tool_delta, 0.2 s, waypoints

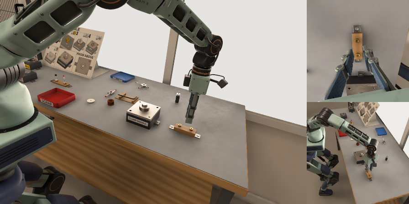R 186 384 592, -1 100 0, -18 0 -98, 26. Base. Camera 468, 5 49 87, 99 -11 0

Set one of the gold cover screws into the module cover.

R521504519500501494500 B500500500
